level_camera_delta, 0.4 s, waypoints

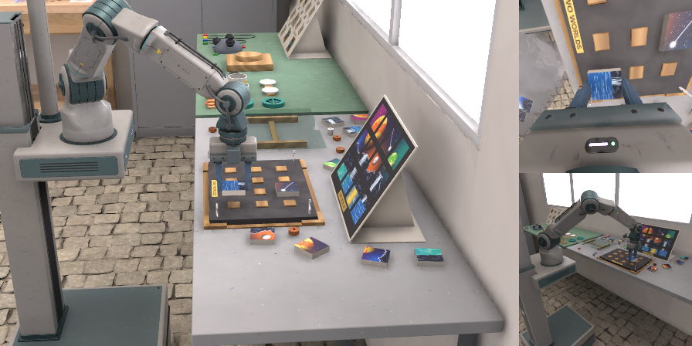R -64 748 1573, -1 100 1, 100 1 5, 55. Base. Camera 822, 0 41 91, 100 0 0

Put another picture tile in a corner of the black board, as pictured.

R500522498500498499492 B500500500
